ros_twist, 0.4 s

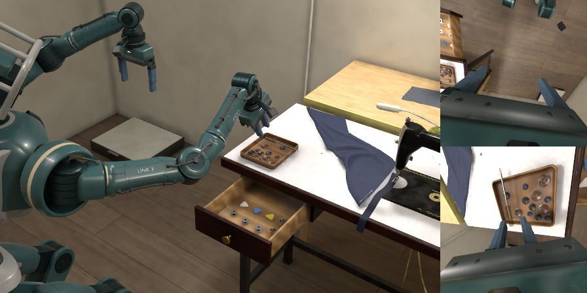R 684 -360 196, 43 -3 -90, -90 -4 -43, 29. L 479 -39 344, 0 0 -100, 0 100 0, 110. Camera -511 -1137 1045, 66 52 -54, 61 -79 -1

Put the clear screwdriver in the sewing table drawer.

right_twist: {linear: {x: 0.032, y: 0.011, z: -0.002}, angular: {x: 0.05, y: 0.02, z: -0.08}}
right_gripper: {position: 0.029}
left_twist: {linear: {x: 0.000, y: 0.000, z: 0.000}, angular: {x: 0.00, y: 0.00, z: 0.00}}
left_gripper: {position: 0.110}
